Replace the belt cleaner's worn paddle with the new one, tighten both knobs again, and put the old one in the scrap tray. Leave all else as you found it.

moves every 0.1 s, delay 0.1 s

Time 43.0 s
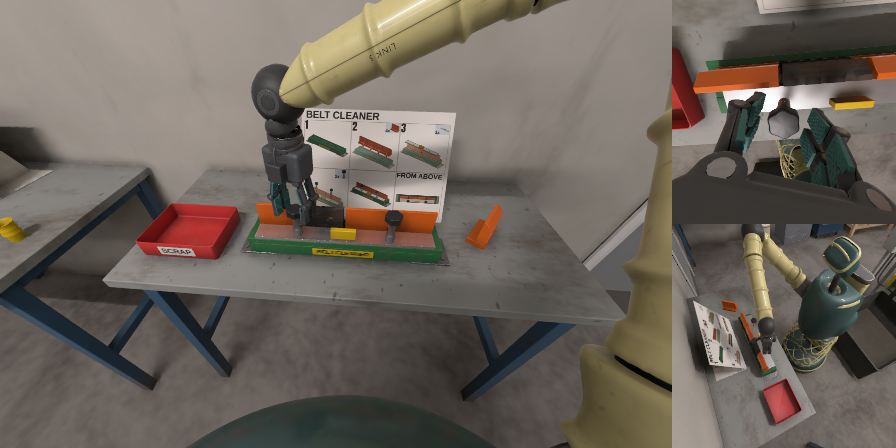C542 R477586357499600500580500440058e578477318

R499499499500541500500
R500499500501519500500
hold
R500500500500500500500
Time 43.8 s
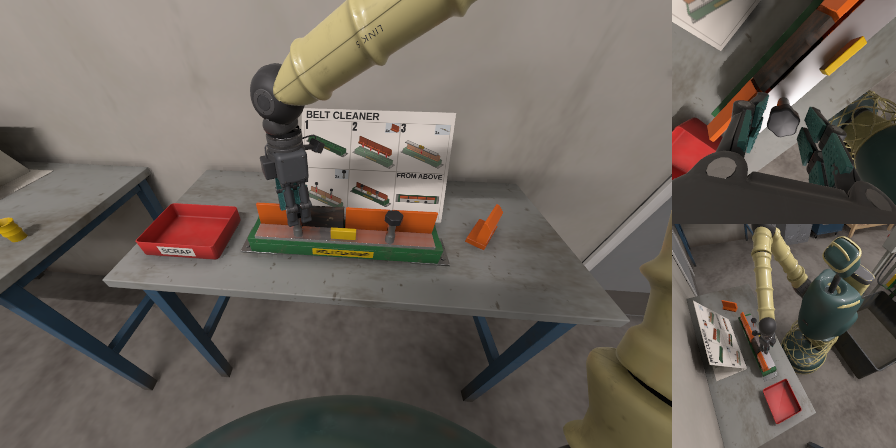C542 R477585357500600501544501410039e573471312

hold
hold
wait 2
R500500499500492500500
R500499500500482500500
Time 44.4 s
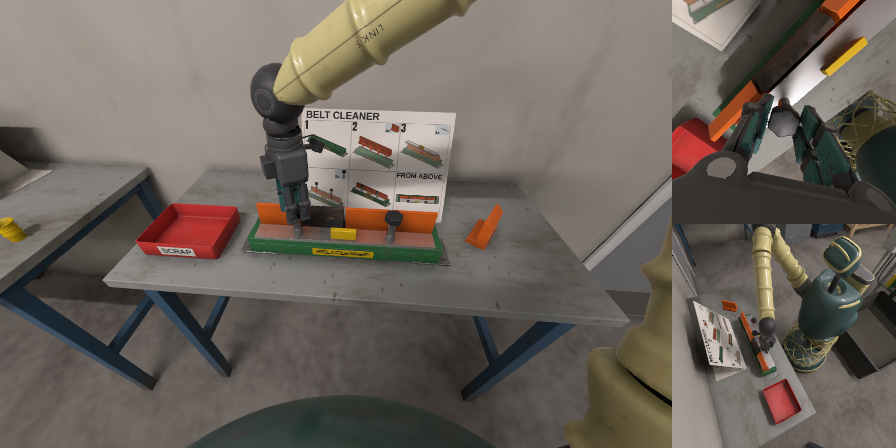C542 R477585357500600501548501412038e574472313

R500499500499469500500
R500499500499459500500
R500499500499454500500
R499499500499453500500
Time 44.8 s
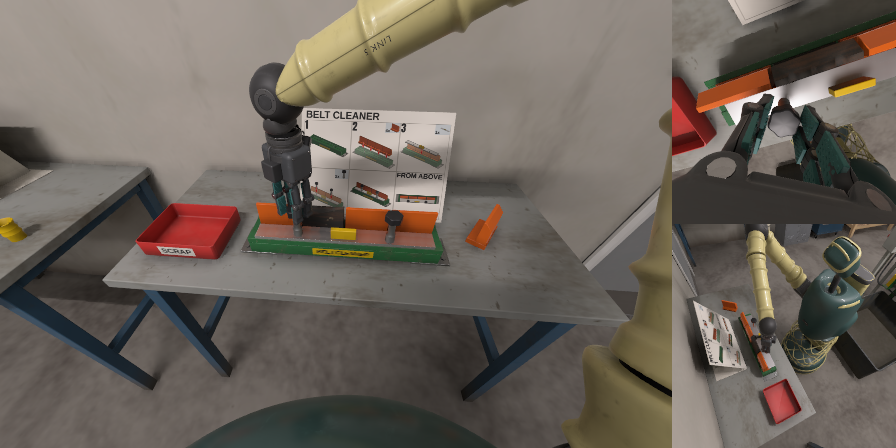C542 R477585357500600501582500443038e579477319

R499499500499453500500
R499499500499453500500
R499500500499454500500
R499500500499453500500
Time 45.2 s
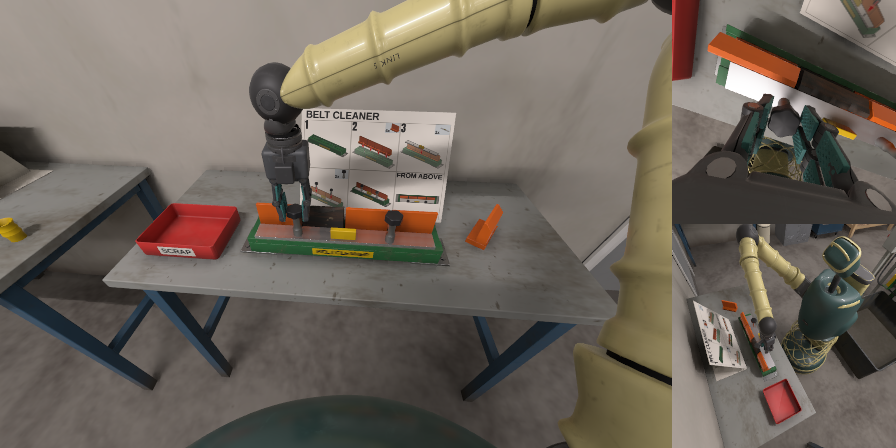C542 R477585358500600500599500511038e587488328

R499500499499453500500
R499500499499453500500
R499499500500453500500
R499499500500453500500
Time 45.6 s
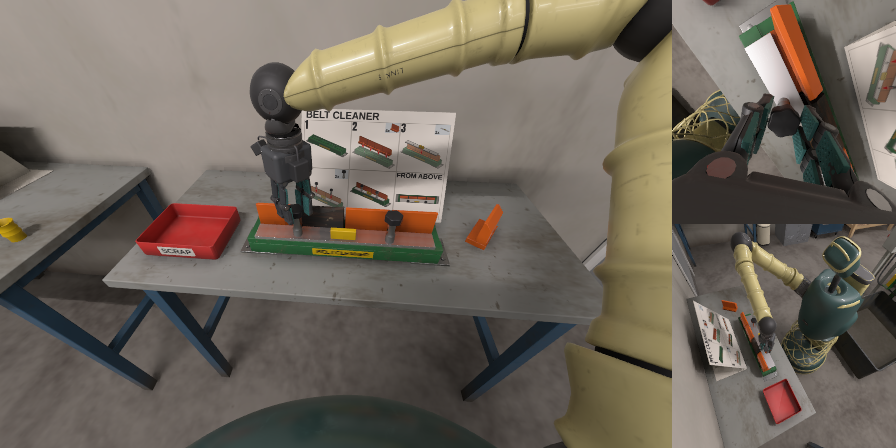C542 R477585358500600500561500579038e593502338

R499499500500454500500
R499499499500455500500
R499498499500465500500
R499497499500474500500
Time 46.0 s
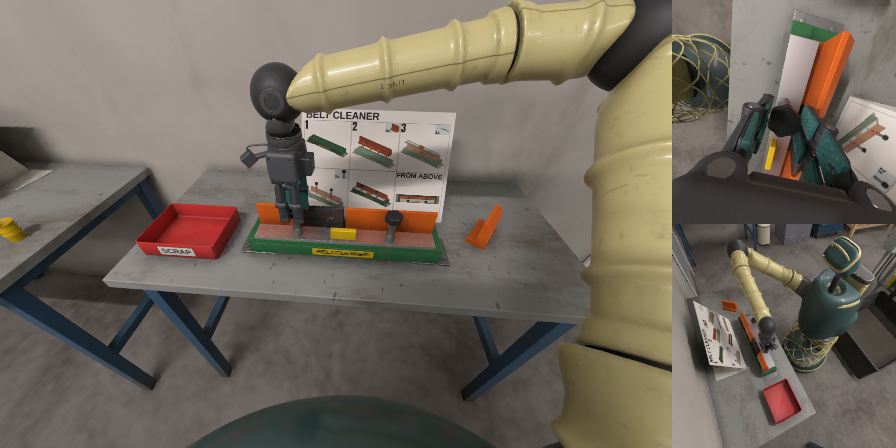C542 R476585358500600500508500600038e594508342

R499497499500469500500
R500497499500459500500e504520511
R500497499500454500500
R500497498500453500500
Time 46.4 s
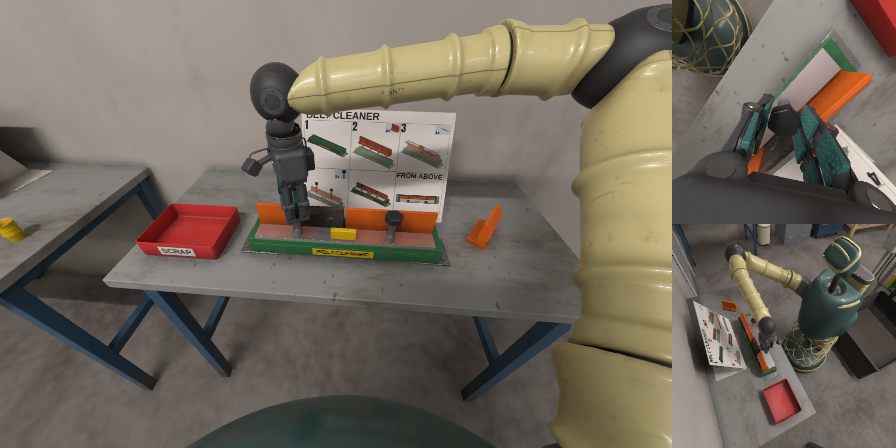C542 R476585357501600500449500586038e596518347

R499497498500453500500
R499497498499453500500
R500497498499453500500
R500498498499452500500
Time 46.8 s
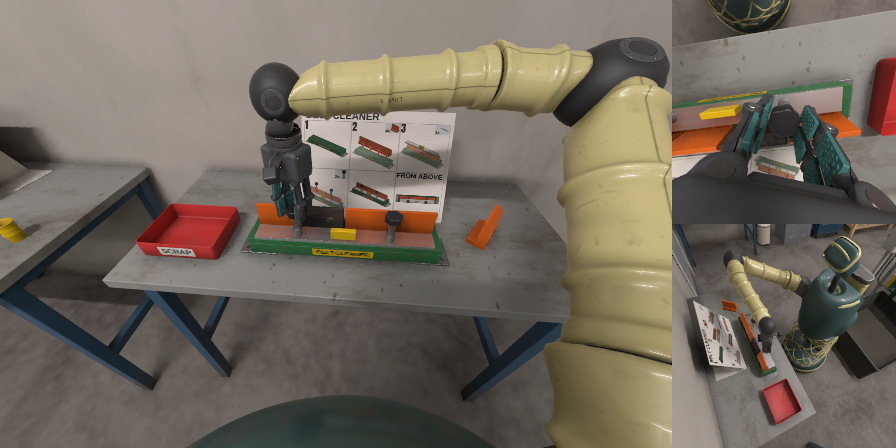C542 R476585357501600501409500541038e596523349

R499498499499453500500e500521509
R499498499499453500500
R499498499499453500500
R499498498500453500500
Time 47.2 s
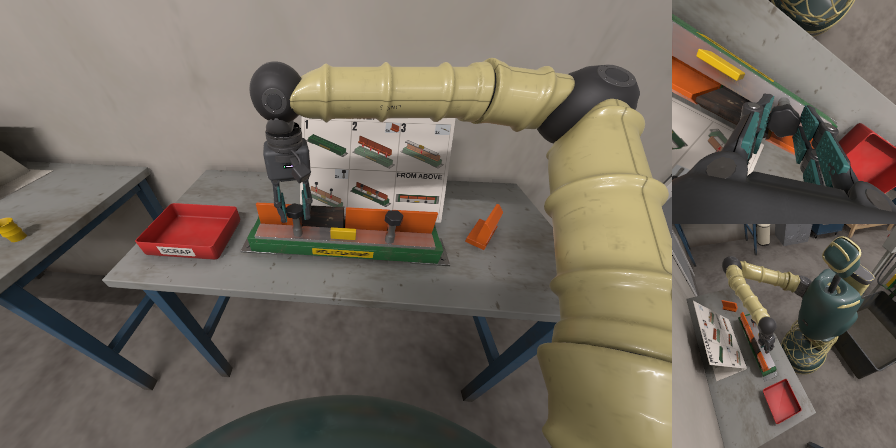C542 R476585357500600501404500471038e597532353

R500498499500453500500
R500498499500456500500e498517506
R500498499500473500500
R500498499500490500500
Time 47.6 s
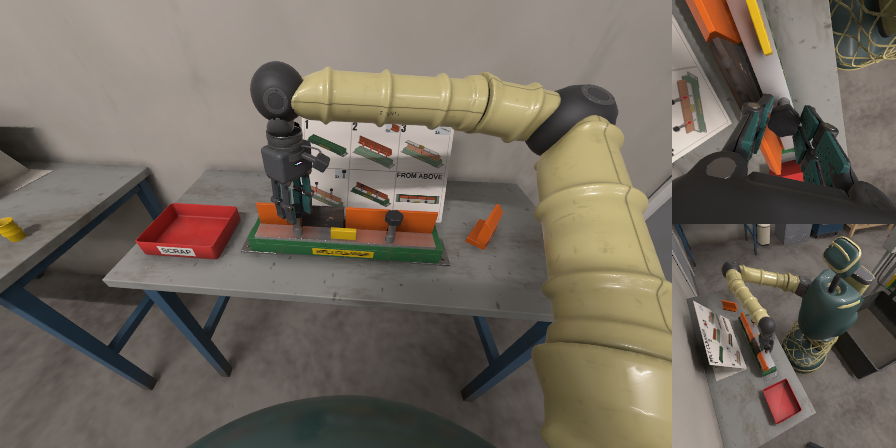C542 R477585357500600500441500419038e597538356

hold
hold
R500498499500501500519
hold
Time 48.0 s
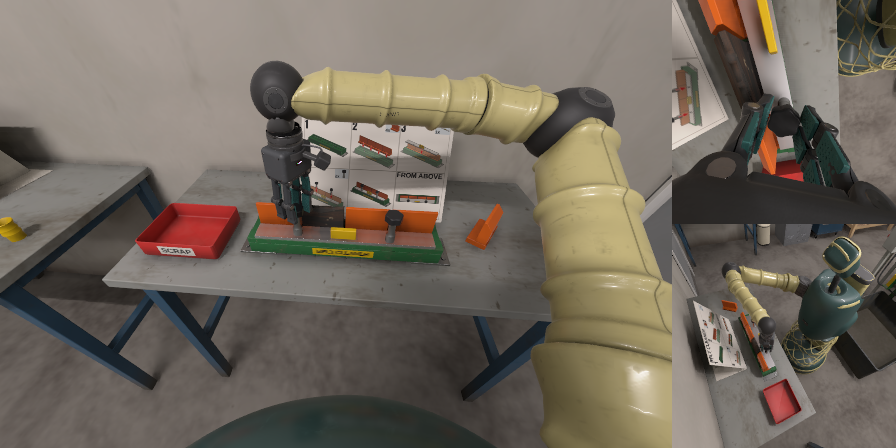C542 R477585357500600500445500417038e597540356

hold
hold
R499501500
R499501499500505499500
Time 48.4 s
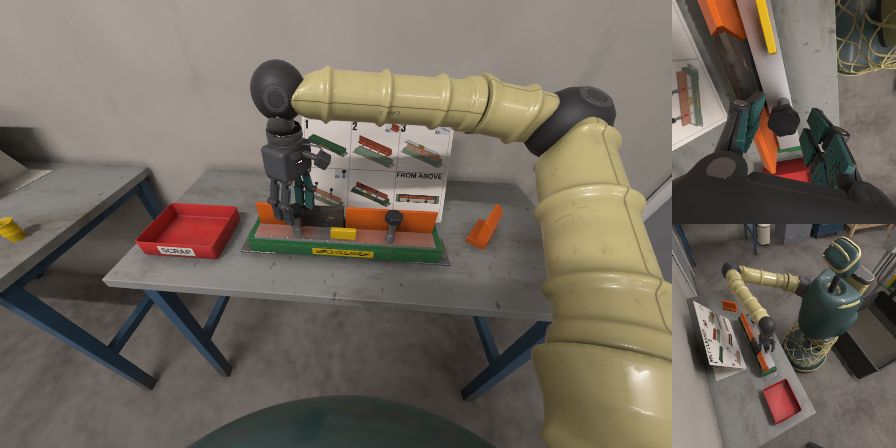C542 R477584357500600500444500417057e597539356

R500502500500514499500
R500501500500530500500
R500500500500544501500
R500499500500551500500e501484494
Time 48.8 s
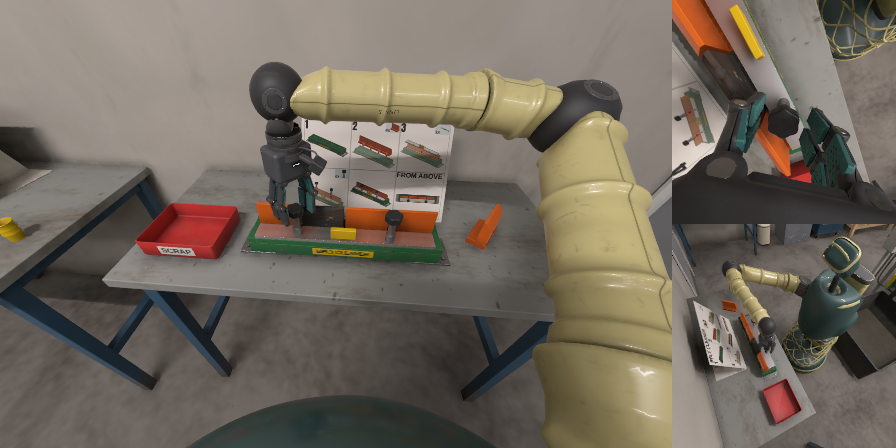C542 R477585357500600500421500439057e596537355

R499499500500553500500
R499500500500552500500
R500499500500552500500
R500500500500552500500
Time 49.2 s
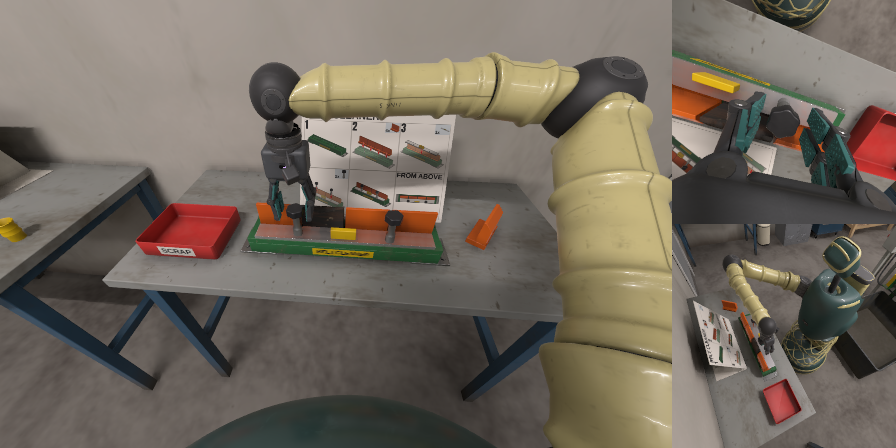C542 R476585357501600500401501513057e597529352

R500500499500552500500e499482492
R499500499500552500500
R500499500500553500500
R500499500500553500500
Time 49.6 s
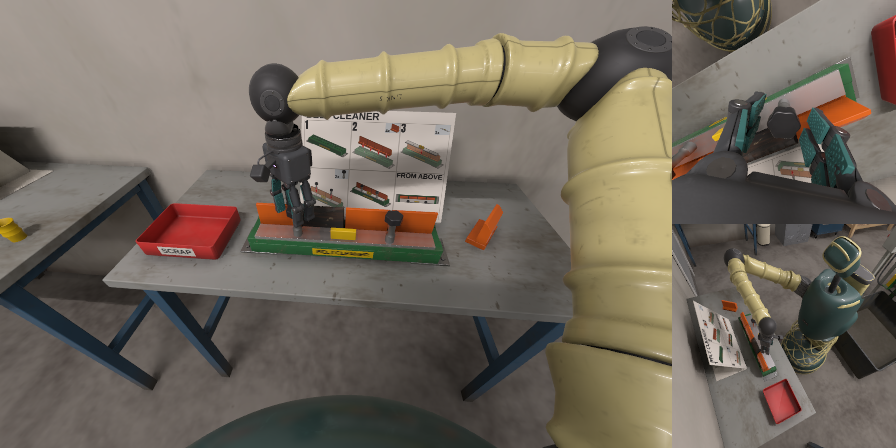C542 R476586357501600500440501580057e596521348

R500500500501553500500
R499500500501552500500
R499499500500552501500e496480488
R500499500500552501500
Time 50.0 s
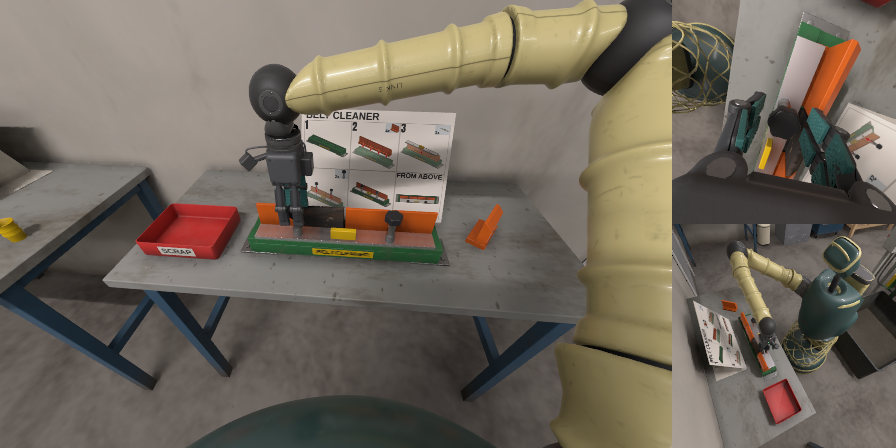C542 R476585358500600500524500597057e594508342

R501499500500552500500
R500499500500552500500
R499499500500552500500
R499499500500552500500
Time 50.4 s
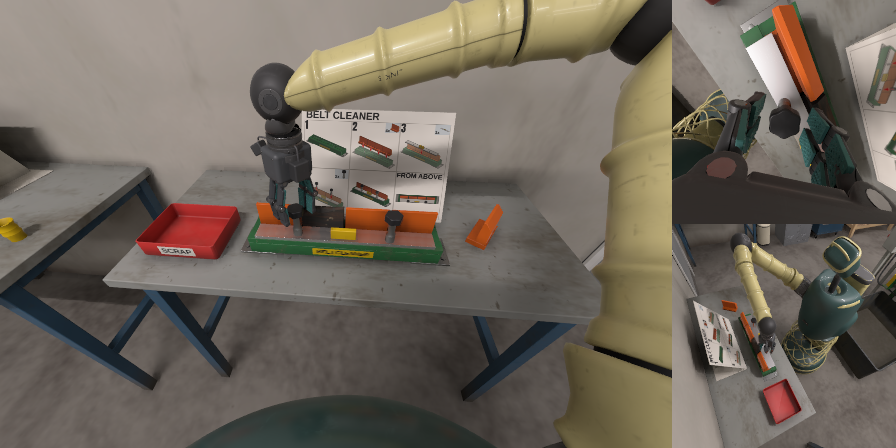C542 R477585358500600500580500560057e592500337

R500499500500553500500
R500499499500553500500
R500499499500552500500
R500499499500552500500
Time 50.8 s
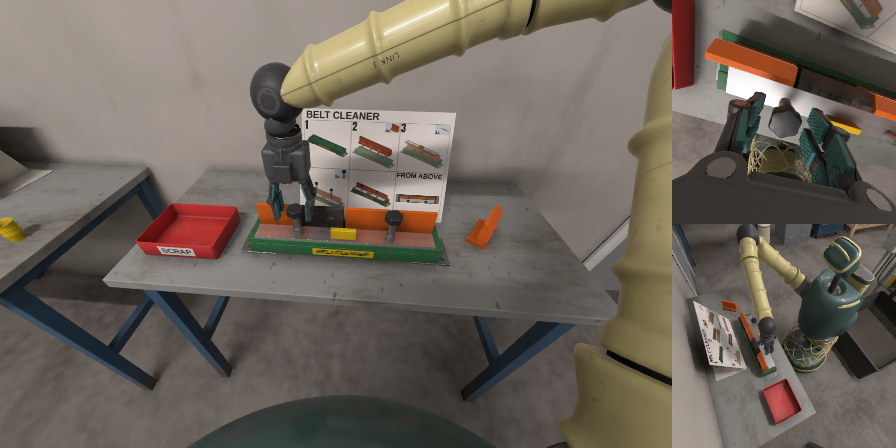C542 R477585357499600500599501484057e586488328

R500500499500552499500e481474477
R500500500500552499500
R500499500500549500500
R500499500501530500500
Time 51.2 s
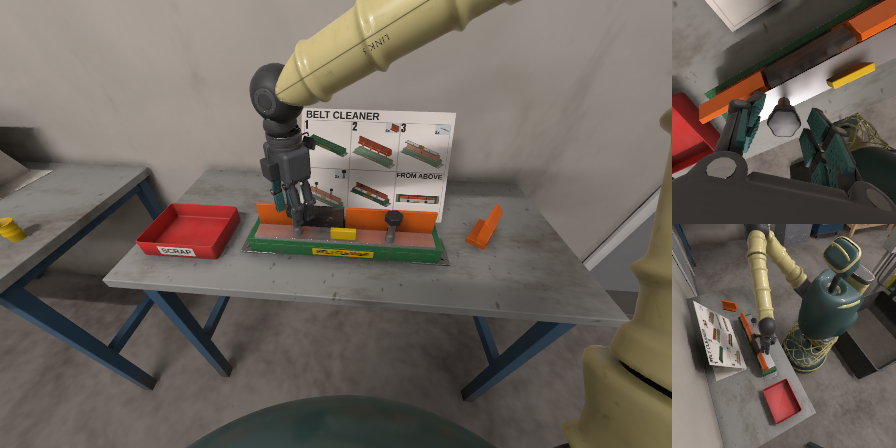C542 R477585357500600500559500419057e578477318

R500499500501510500500
hold
R500500500500500500460
R500500499500500500460
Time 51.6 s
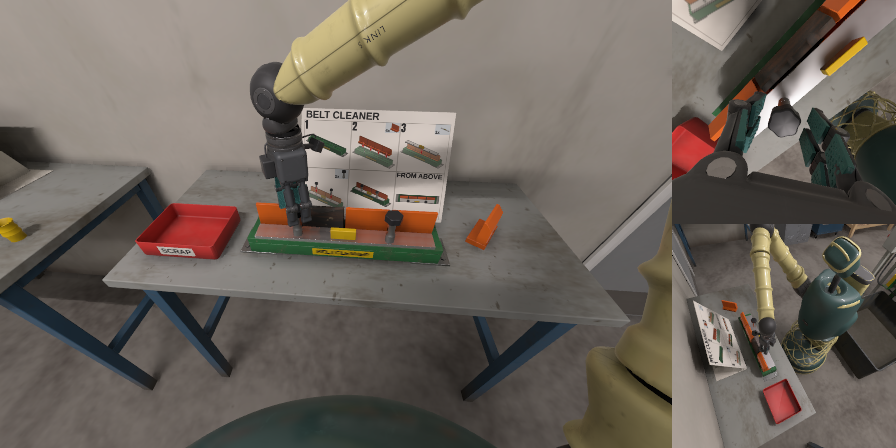C542 R477585357499600500544501410057e574473313

R500500499500500500460
R500500500500500500460
hold
hold
R500500500499492500500
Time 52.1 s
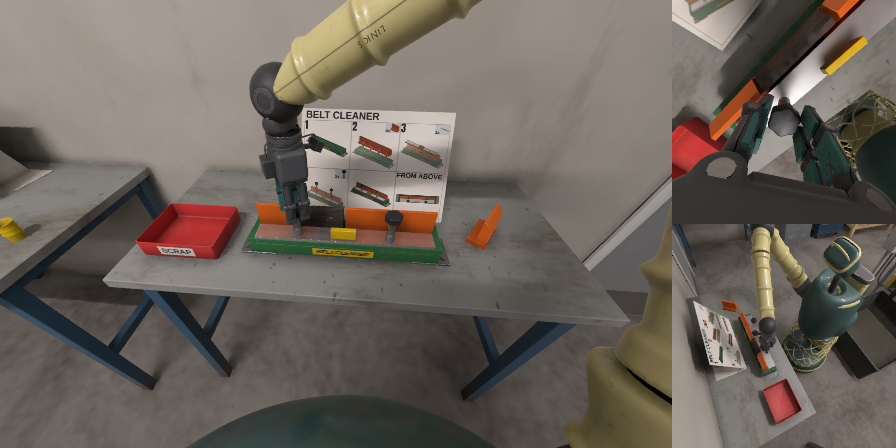C542 R477585357499600501544501410038e574472313

R501499500499482500500
R501499500500469500500
R501499500500459499500
R501499500500454499500
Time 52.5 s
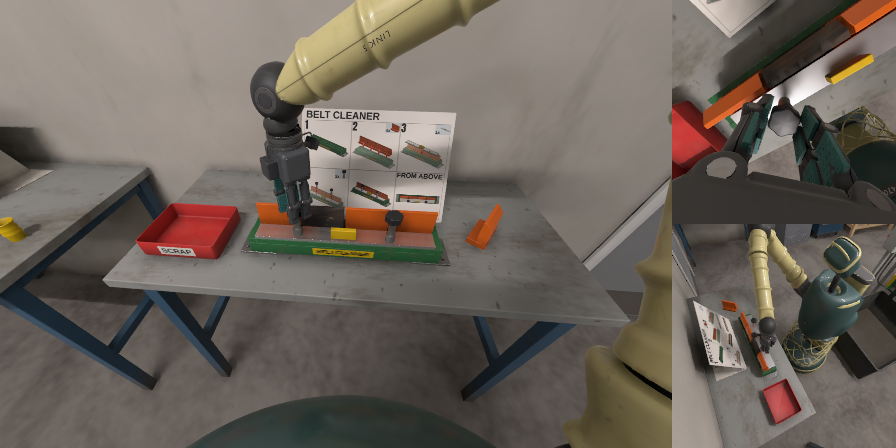C542 R477585357499600501565501424038e579476317

R501499500499453500500
R500499500499453500500
R500500500500453500500
R500500500500452500500
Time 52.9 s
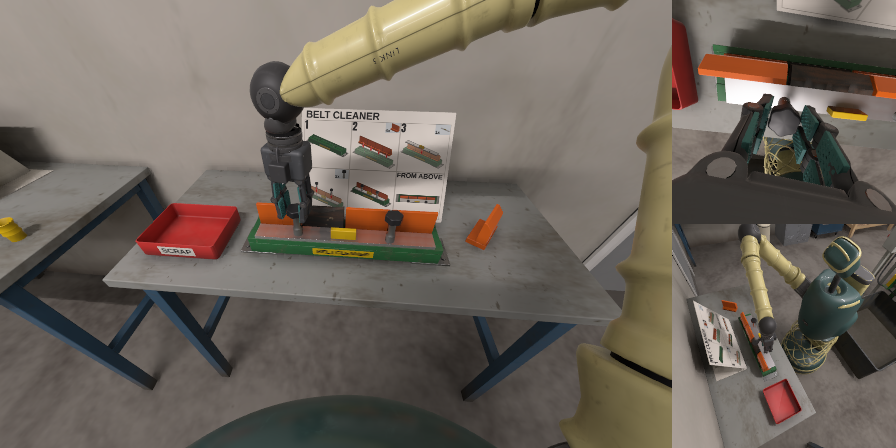C542 R477585357500600500599500484038e586487327

R500499501500453500500
R499499500500453500500
R499499500500453500500
R499500500500453500500
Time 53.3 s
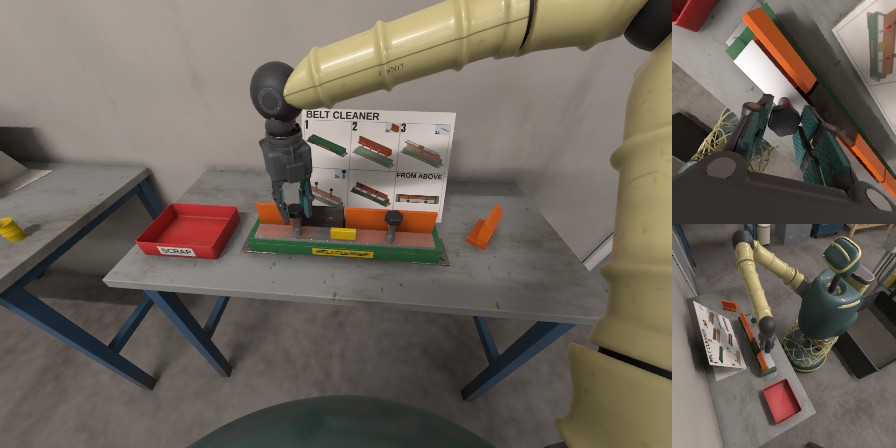C542 R477585358500600500580500560038e592500337

R499500500500453500500
R499499500500453500500
R499499500500455500500
R500498499500465500500
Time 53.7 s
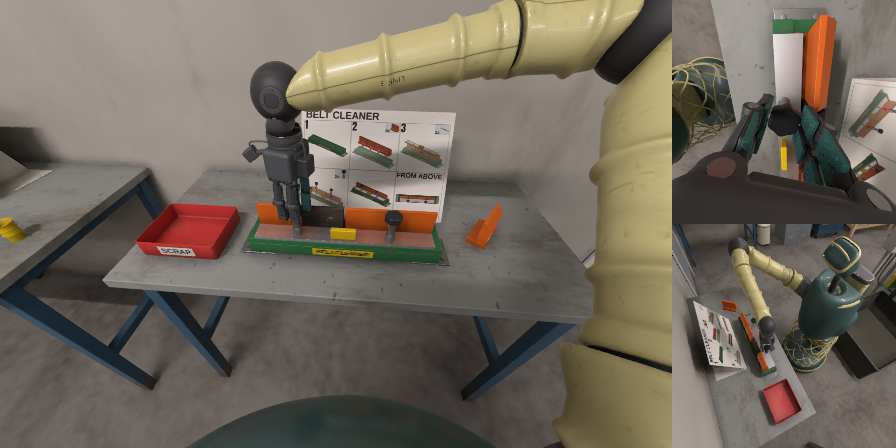C542 R477585358500600500531500595038e594507341

R500497499500474500500e504514507
R500497499500469500500
R500497499500459500500
R500497499500454501500
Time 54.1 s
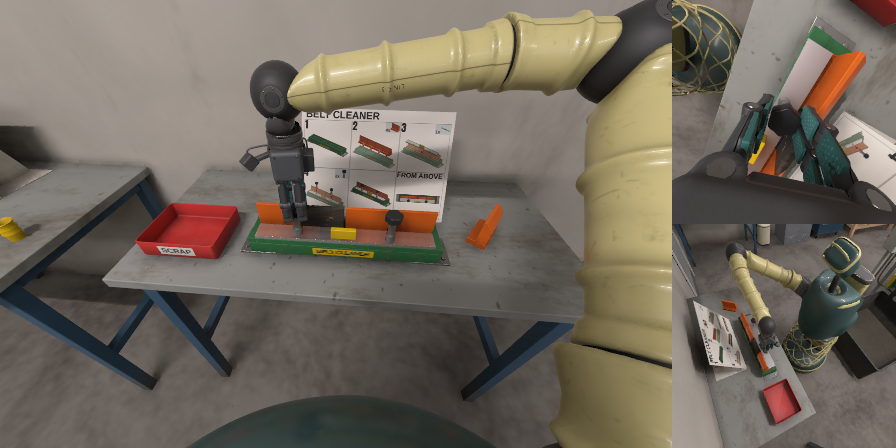C542 R477584357501600500473500596038e596516346

R500497499499453501500
R499497499499453500500
R499497498500453500500
R500497498500453500500e501520509
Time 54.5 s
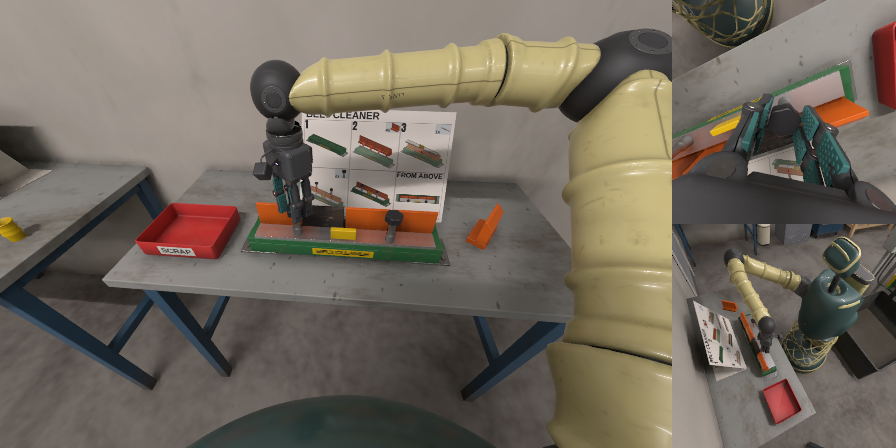C542 R476584357500600500422500563038e597522349

R500497498499453500500
R500497498499453500500
R500497498499453500500
R500497498500453500500
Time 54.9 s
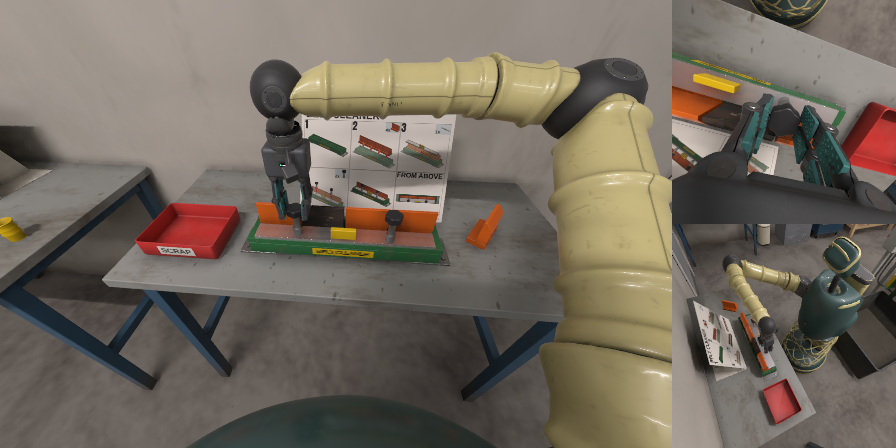C542 R476584357500600501400500498038e597530352

R500497498500453500500
R501497498499453500500e499518507
R501497498499456499500
R501499499500472499500
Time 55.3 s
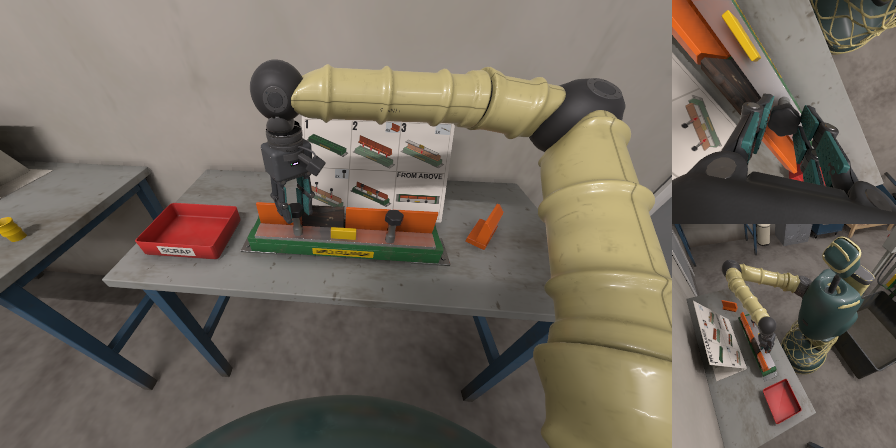C542 R477584357499600501425500433038e597537355

R500501499500490499500
hold
hold
R499498499
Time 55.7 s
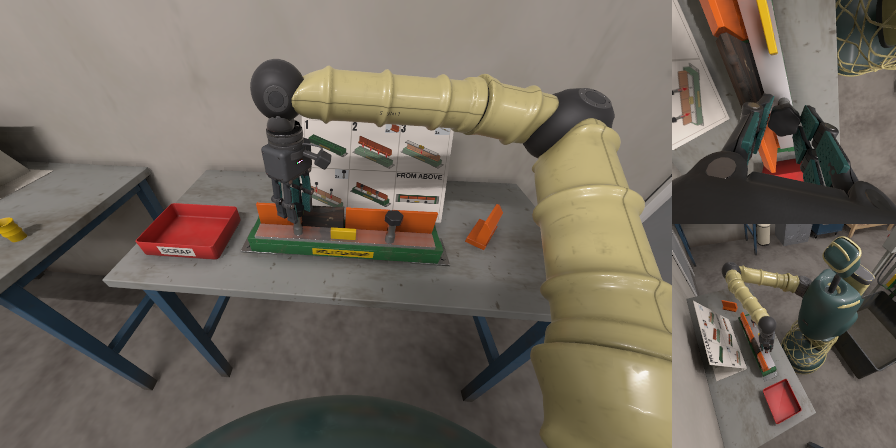C542 R477584357500600501444500417038e597540356

R499495499
R499492500
R500490500
R500489500
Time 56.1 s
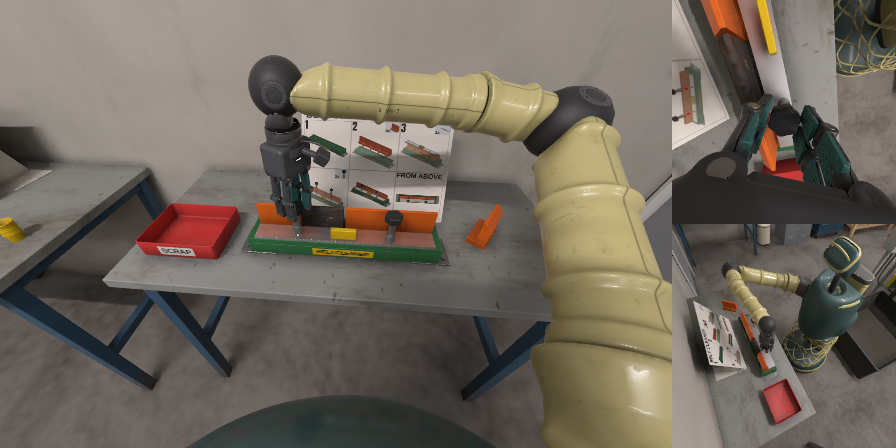C542 R477582357500600500444500417038e596538356

R500490500
R500492500
R499494501
hold
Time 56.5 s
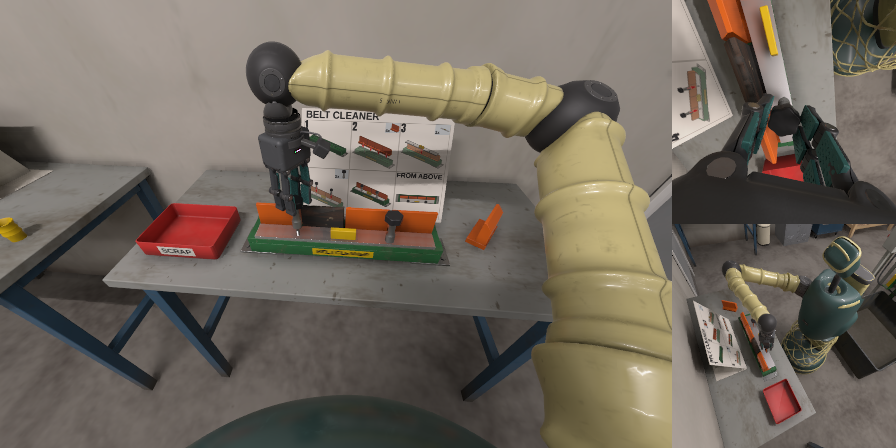C542 R477579357500600501444501417038e596537355

hold
hold
R496499497
R491499494
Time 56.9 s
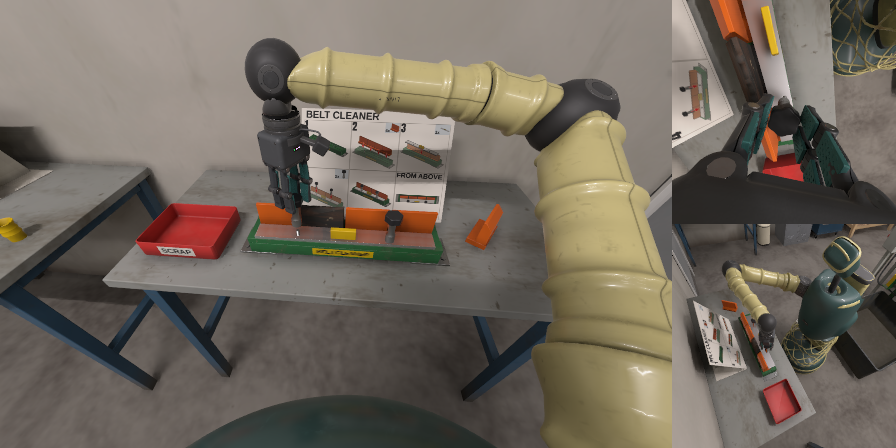C542 R476578357500600500444500417038e596536355

R484499490
R478500487
R474500484e475498506
R473500483
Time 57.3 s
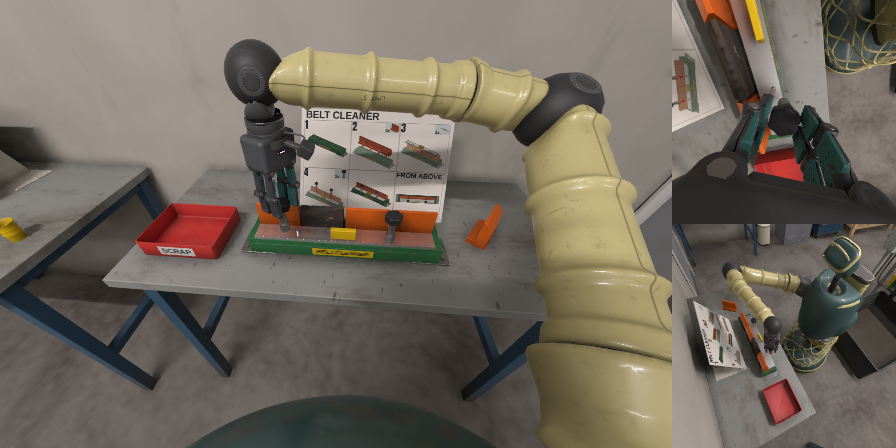C542 R467578351500600501444501417038e587534357

R473501484
R473503486
R472507488
R472511491
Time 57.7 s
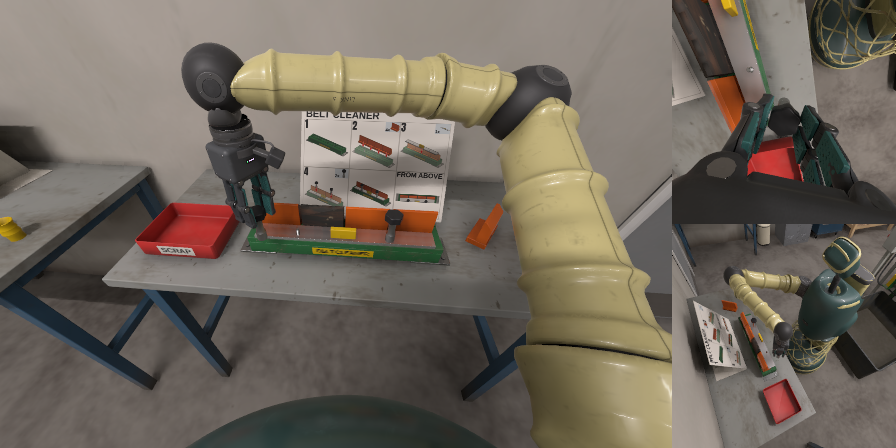C542 R456579345501600500444501417038e574532359

R472514494
R472515495
R473515495
R474515496
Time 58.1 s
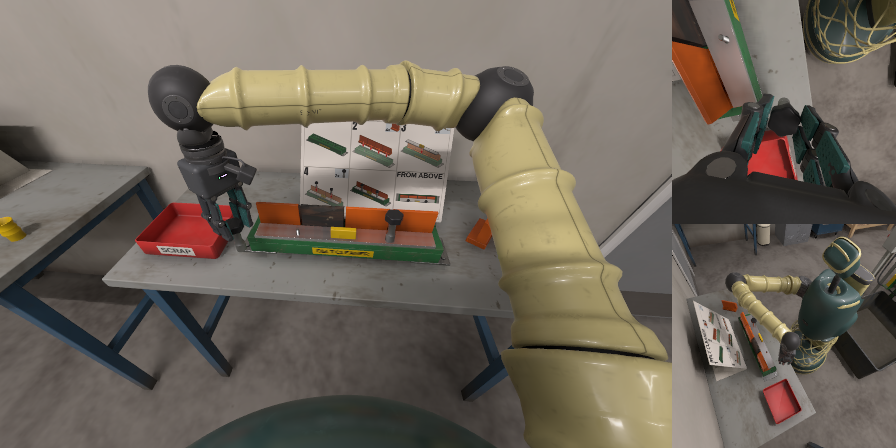C542 R444586343501600500444501417038e562534361

R476515497
R479515496
R486514497
R493515498
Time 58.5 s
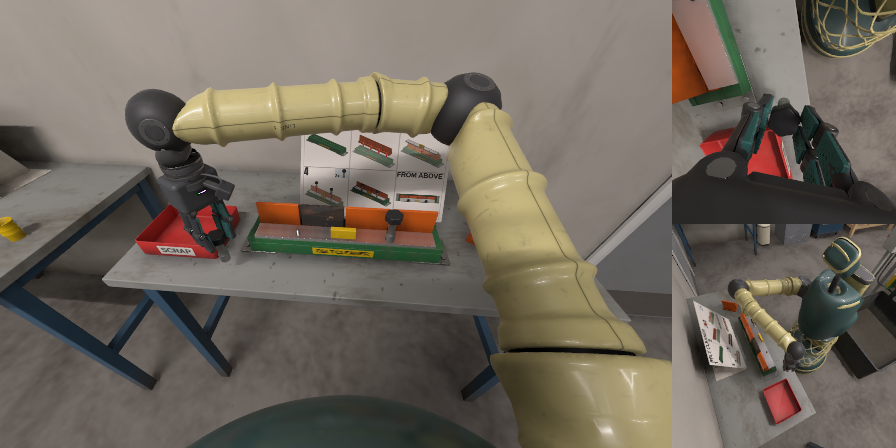C542 R435592341501600500444501417038e554536362

R498515500
R499514500
R500510500
R500506500
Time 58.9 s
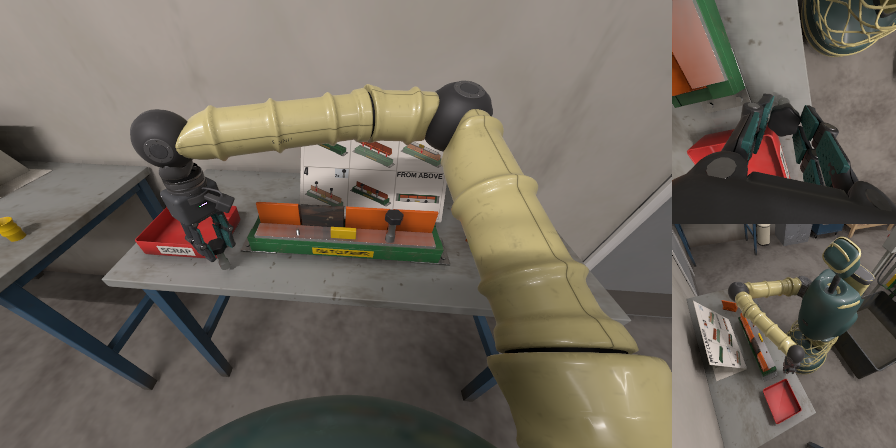C542 R434598341500600500444500417038e552539363

hold
hold
hold
R500501500
R500502500
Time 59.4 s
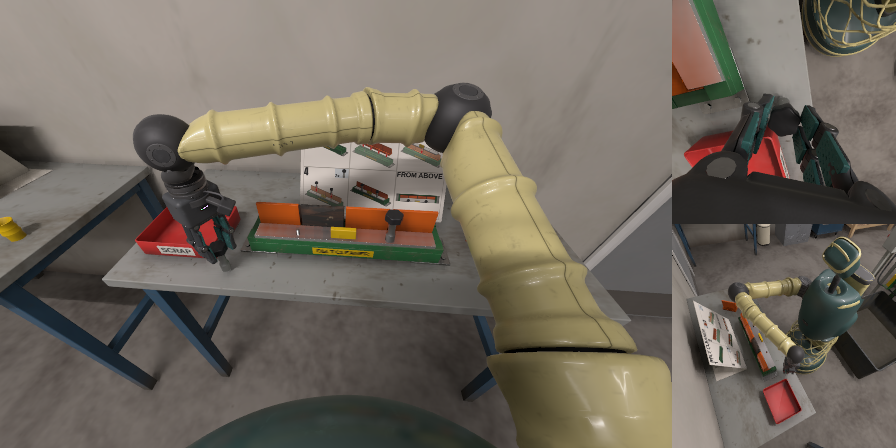C542 R434599341500600500444500417038e552540363

R500503500
R500503500
R500503500
R500502499
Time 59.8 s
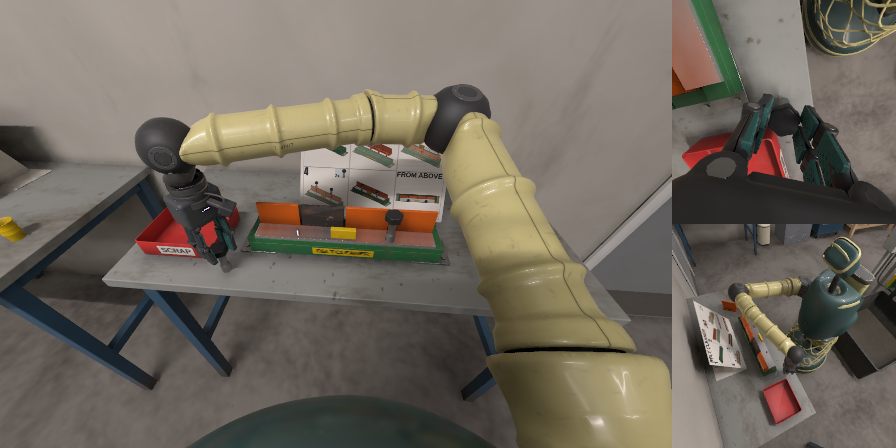C542 R434600341500600501444501417038e552540363

R500501499
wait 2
R500500500
R500501499500500500514
R500501499500500500504
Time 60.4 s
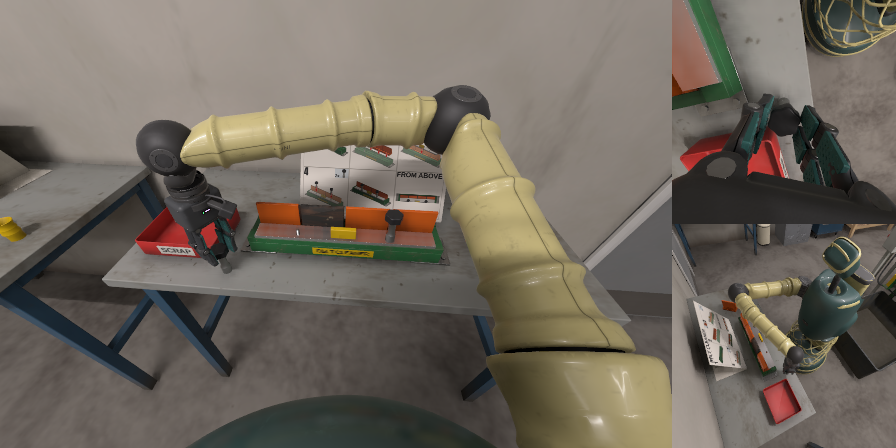C542 R434601341500600500444500417038e552541364

hold
hold
R500500500500500500515
hold
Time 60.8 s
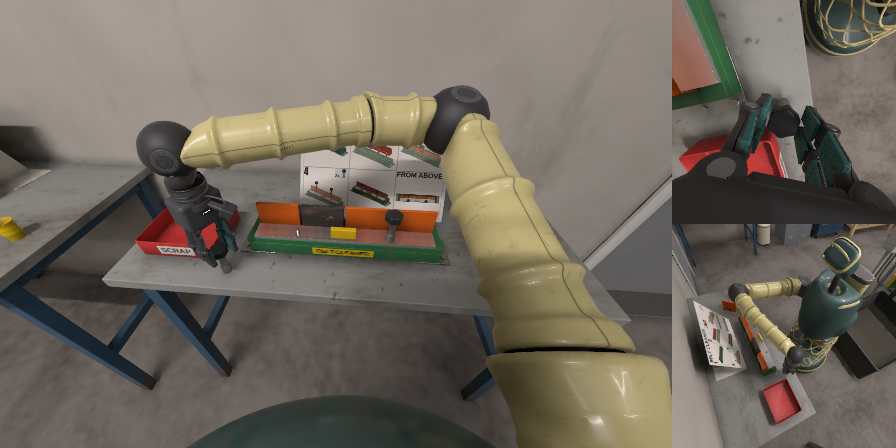C542 R434602341500600500444500417042e552541364

hold
hold
hold
R500497500
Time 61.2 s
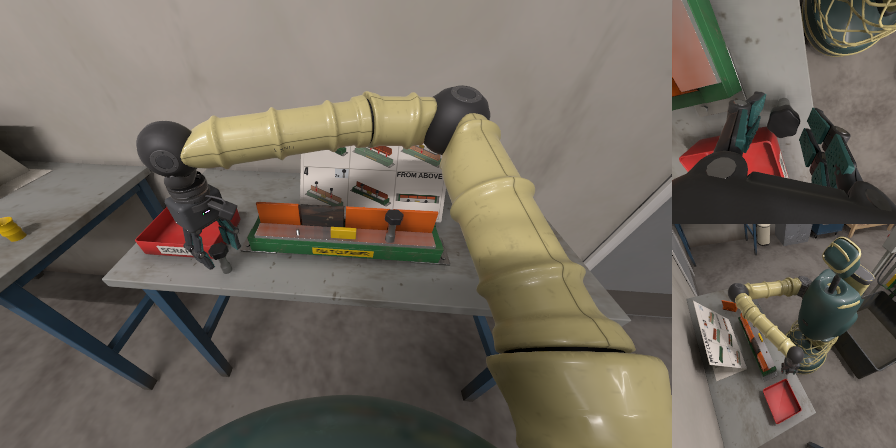C542 R434602341500600500444500417057e552541364

R501493500
R501488499
R500484499e500496499
R499481500
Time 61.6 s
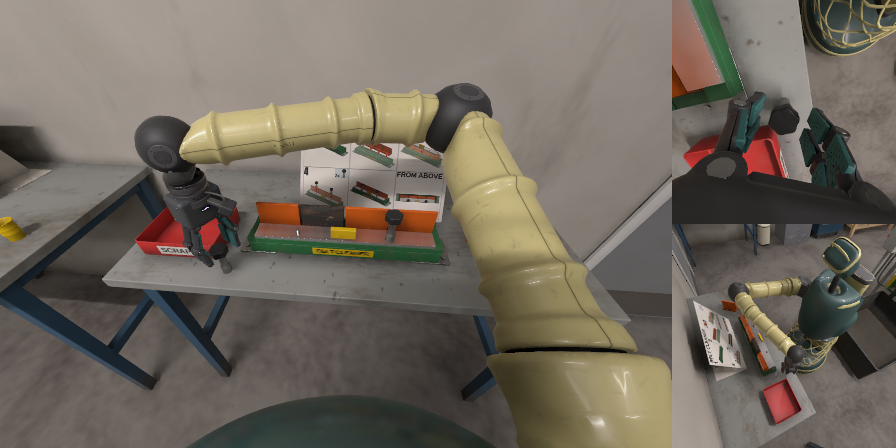C542 R435599341500600500444500417057e553539363

R499482500
R500486499
R501490499
hold
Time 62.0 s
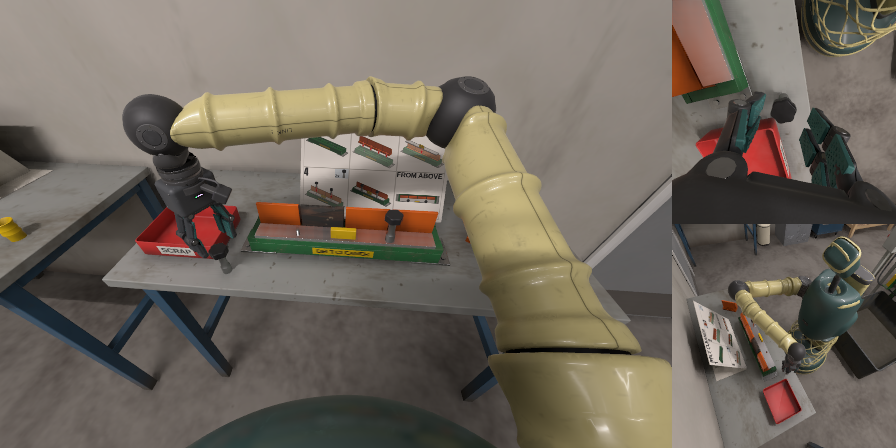C542 R434592341500600500444500417057e553537362

hold
R499500500
hold
hold
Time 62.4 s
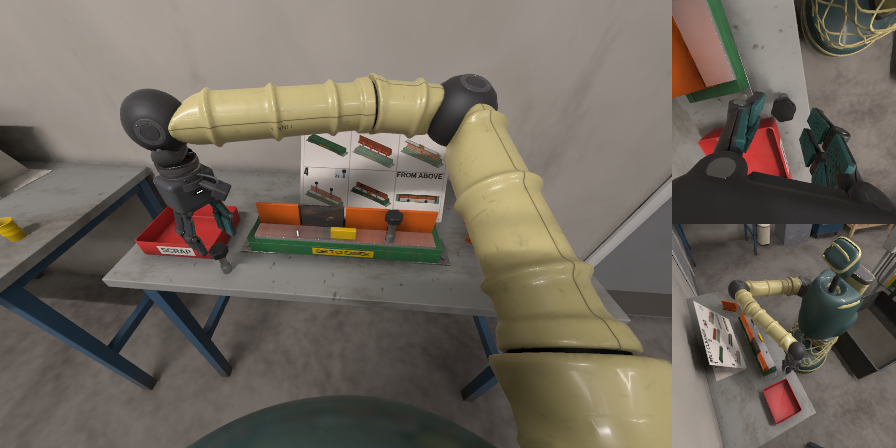C542 R434590341500600500444500417057e553536362

hold
R503498500500504500500
R505496501500509500500
R510492501500516500500
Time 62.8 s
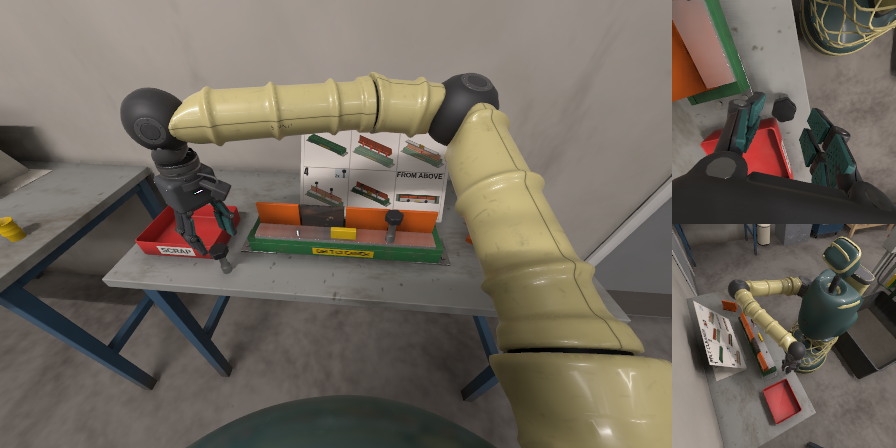C542 R436590341500600500439500421057e554535362

R514489501500524500500
R518485502500531500500
R520484502500536500500
R521485502500538500500
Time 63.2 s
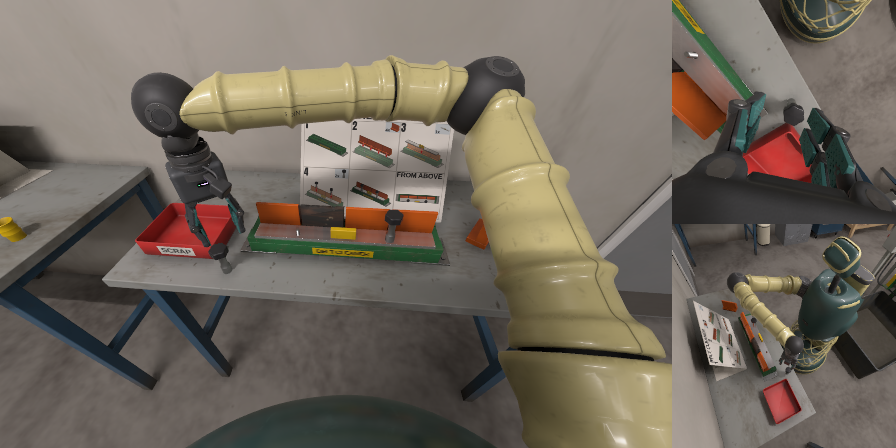C542 R443584342500600501411500455057e562527359

R521485502500538500500
R521484502500538500500
R520484501499538500500
R520486500499537500500
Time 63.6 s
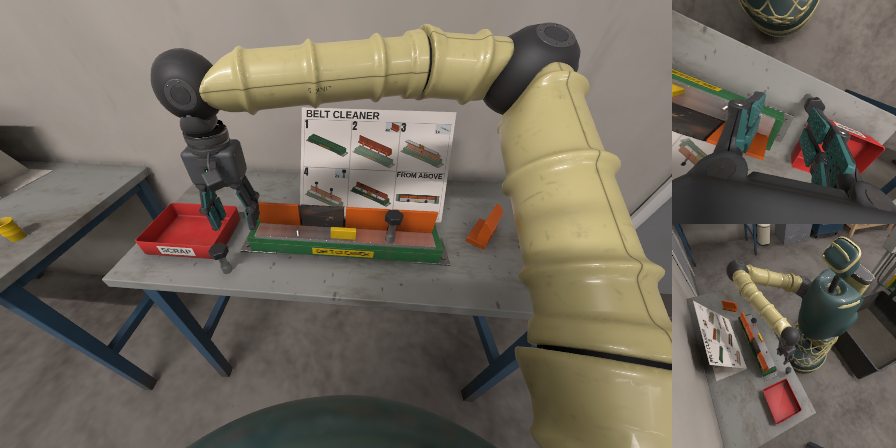C542 R450578343500600501400500503057e570520355

R521488501500537500500
R522490502500538500500
R523493503500538500500
R523496503500538499500e521486486
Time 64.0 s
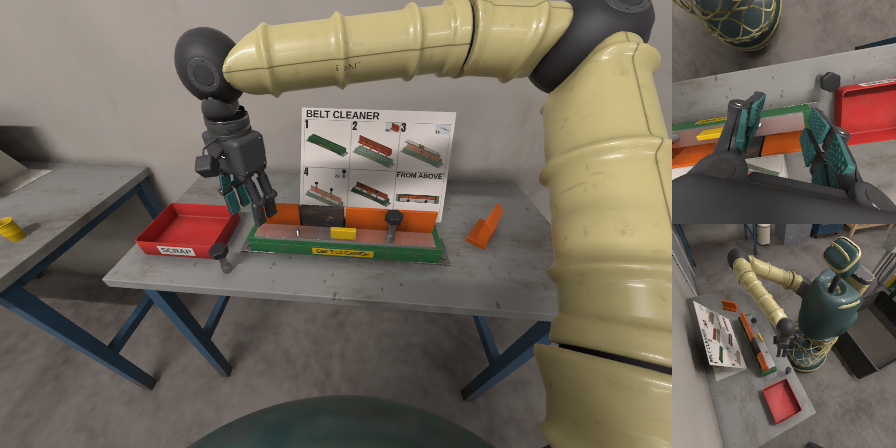C542 R461573344500600500422500562057e582509346

R523498504500538499500
R523499503499537500500
R523499502500538500500
R523500502500538500500
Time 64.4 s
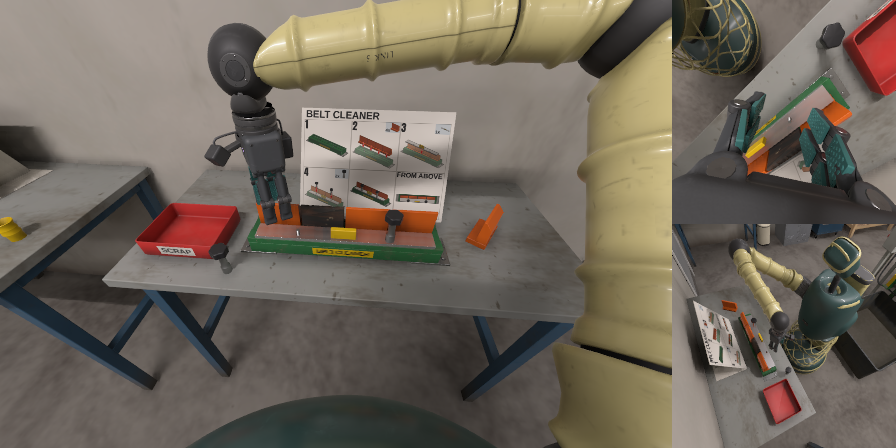C542 R471573346500600500468500595057e591503339

R522500502500538500500
R523498503500538500500
R523496503500538500500
R523497501500537499500
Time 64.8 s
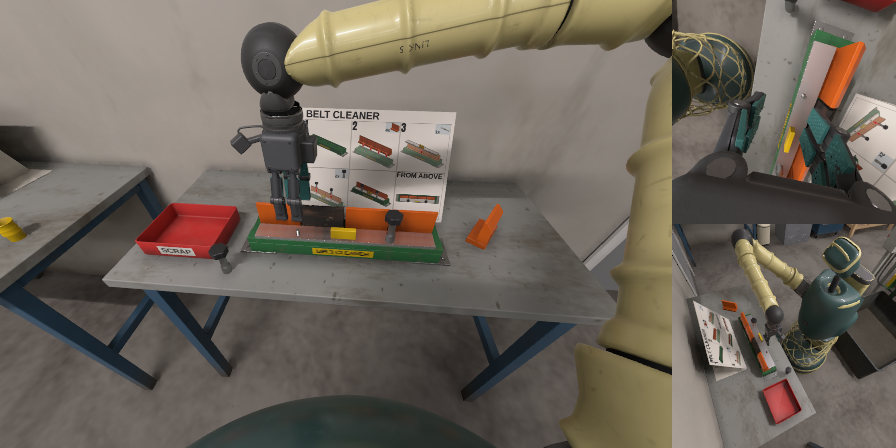C542 R480573347500600500518500598057e598498333

R522497502500537499500
R522497502500538500500
R522498502500538500500
R522498501500538500500
